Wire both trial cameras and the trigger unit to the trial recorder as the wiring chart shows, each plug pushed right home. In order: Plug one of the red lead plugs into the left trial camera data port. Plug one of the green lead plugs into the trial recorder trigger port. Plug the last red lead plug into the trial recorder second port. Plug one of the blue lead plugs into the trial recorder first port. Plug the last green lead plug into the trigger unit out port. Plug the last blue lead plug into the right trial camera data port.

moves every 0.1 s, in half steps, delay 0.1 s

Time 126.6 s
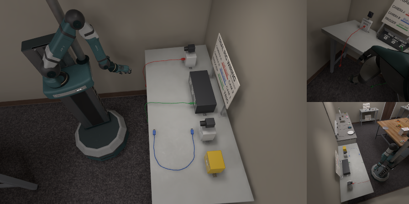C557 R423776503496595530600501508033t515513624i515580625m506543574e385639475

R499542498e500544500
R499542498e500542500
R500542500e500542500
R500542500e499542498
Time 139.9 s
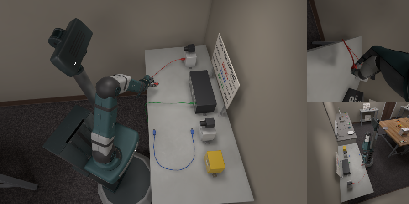C557 R482761462562575522470497595004t517534624i516560625m507545563e438651372

R593514478500514493500
R603522474500514493500
R604530473498514491500
R604534473498514491500
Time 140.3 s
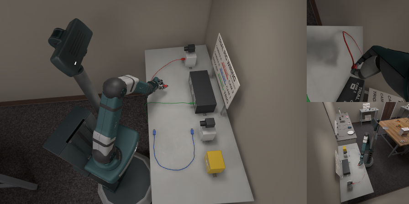C557 R499763458567572516478499598004t517534624i516560625m507545563e445655373

R598536475500512493500t502529488
R585536477500512493500
R567532480499508496500
R546522485499506496500
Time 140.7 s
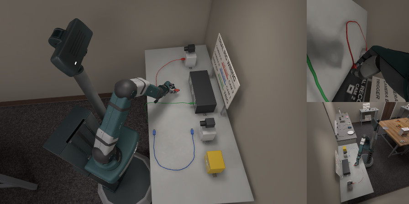C557 R518771453572569509487501599004t517534624i516560625m507545563e455662376

R528512491
hold
hold
R500500500500500500500
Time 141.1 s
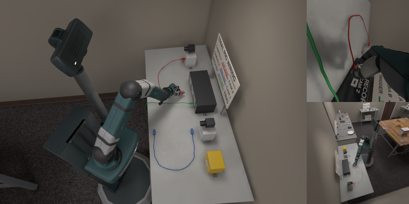C557 R525774451573568507489501599004t517534624i516560625m507545563e459665377

hold
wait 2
R516498498498502501500
R533498498498504501500
R549500499497506502500
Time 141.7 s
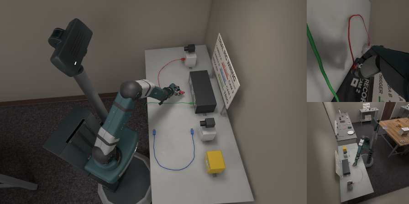C557 R526774451573568506490502599004t517534624i516560625m507545563e460665377

R550500497497506502500
R543498498497504500500
R530498497498504501500
R516498498
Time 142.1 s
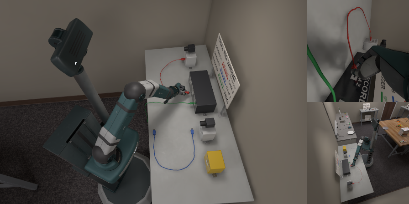C557 R536774451573569502494504600004t517534624i516560625m507545563e463668377

hold
hold
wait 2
R503500500
R504502502t501529487i506470485
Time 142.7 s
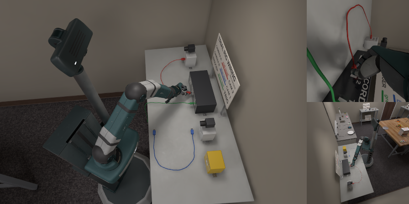C557 R538774450572569501495504600004t517534624i516560625m507545563e464669377

R504502502
R503500500
R504498499
R507500500499500498500
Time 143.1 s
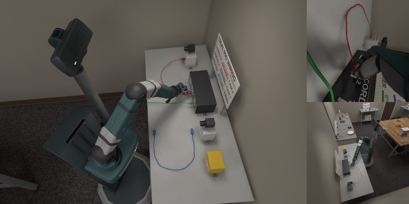C557 R539774451572569501495504600004t516534624i516560625m507545563e465669377

R507502500
R507502500498498497500
hold
hold
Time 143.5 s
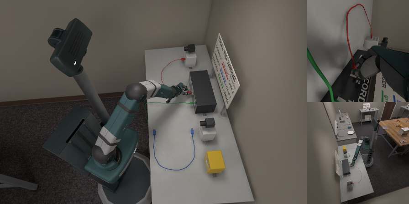C557 R539774451573568500494506600004t516534624i516560625m507545563e465669377

R507500500
hold
hold
hold
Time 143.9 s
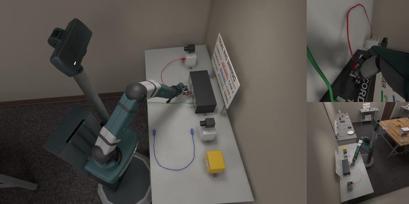C557 R539774450573568500494506600004t516534624i516560625m507545563e465669377

R507504500t502530487i506469484
R510504500499500498500t502531486i506467483
R512504499498498497500
R514504499496498495500t502532485
R514504499496498495500
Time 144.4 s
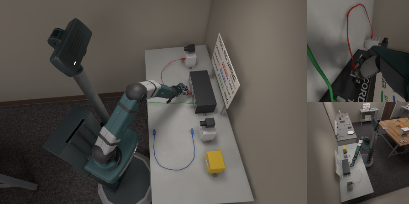C557 R540774450574567500494507600003t517534624i516560625m507545563e465670377

R517504500498498497500
R520504500498500497500
R524504499
R524504499
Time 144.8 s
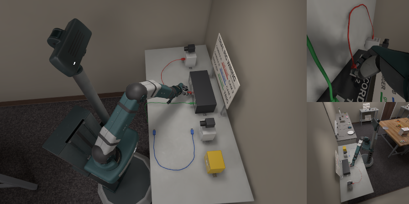C557 R540774450575566500492509599003t518534624i517560625m507545563e465670378

R522506499
R523506501
R524506499
hold
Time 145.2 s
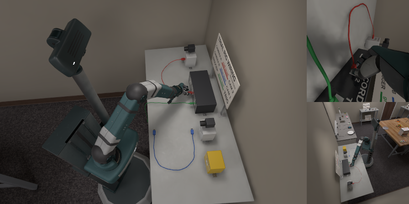C557 R541774450576566500492509599003t518534624i517560625m507545563e466670378

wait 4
R520506500t500517494i502482493
R517506500t499500500i500499500
Rt500498500i500502500
R511508502t499496500i500504500
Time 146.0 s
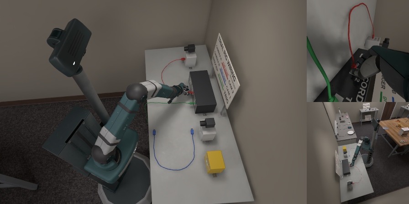C557 R542774450576566500492509599004t519533624i517561626m507545563e466670377

R500504500t499490500i500509500m500500502
R496500498500500500500t498480500i500520499m500499507
R497498500t498484500i499516499m500498507
R493498500t498490500i499509500m500499507
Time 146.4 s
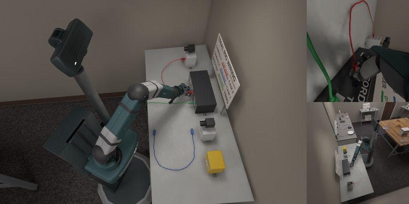C557 R543775450576565500493509599020t518523624i516572626m507544565e467671378

R476486501501498502500m500500505
R455470496502498503500
R426450488498496507500t499500500m500500502
R406440478490492513500
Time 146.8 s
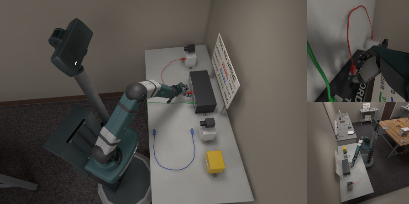C557 R538772450575566501491508599034t516513624i516581626m507543573e464668377

R399446455468486521500
R407464435446482528500
R415480419432476536500
R421488414425472540500
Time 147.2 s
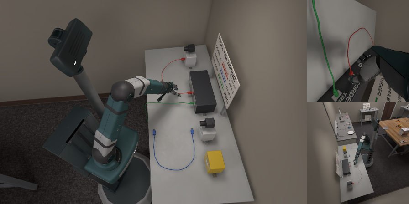C557 R519762442566575493480526595033t515513624i515581626m507543574e452654368

R423492410425470543500
R425494409426468548500
R425496409428468551500
R425498409432468556500
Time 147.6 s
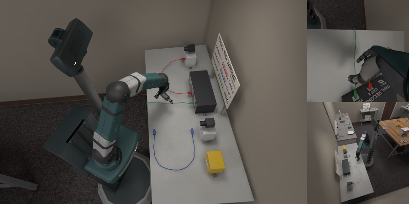C557 R502761422549580466450558565033t515513624i515581626m507543574e449652366

R425500409434468559500
R424500407438468561500
R425502409440470564500
R426504410443474565500
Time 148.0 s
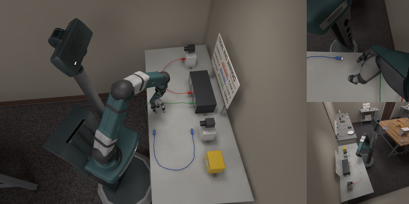C557 R486760403530574439418552523033t515513624i515581626m507543574e453657372

R436504420450478560500
R447504432458484551500
R463504450470490537500
R476504468479494525500
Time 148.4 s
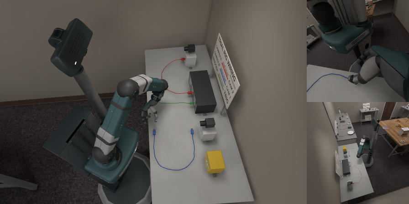C557 R472760386514558420402518495033t515513624i515581626m507543574e457665379

R488502484
R495500494
R499500498498500501500
hold
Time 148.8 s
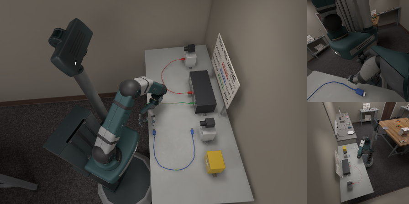C557 R469760381511552415401506491033t515513624i515581626m507543574e458668381

hold
hold
hold
hold
R510518503501502502500t500505500i500495500
